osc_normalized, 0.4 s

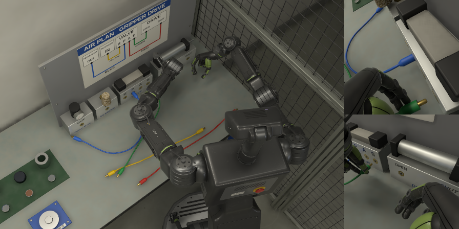R 598 -20 114, -50 31 -81, 73 65 -20, 30, tips 15 25 124, 24 70 125, 6 70 125, -10 40 66, -21 39 59. L 579 201 55, 27 -10 -96, 46 -86 22, 11, tips 15 -32 124, 23 -59 125, 6 -57 125, -10 -43 56, -22 -42 51. Base. Camera -493 487 1856, 45 -17 -88, -23 -97 6

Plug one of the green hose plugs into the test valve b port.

[0.000, 0.000, 0.000, 0.000, 0.000, 0.000, 0.37, 0.000, 0.000, 0.000, 0.000, 0.000, 0.000, 0.000, 0.000, 0.000, 0.000, 0.000, 0.000, 0.000, 0.000, 0.000, 0.072, 0.028, 0.009, -0.016, 0.028, -0.004, 1.00, 0.000, 0.000, 0.000, 0.000, 0.000, 0.000, 0.000, 0.000, 0.000, 0.000, 0.000, 0.000, 0.000, 0.000, 0.000, 0.000, 0.000, 0.000]
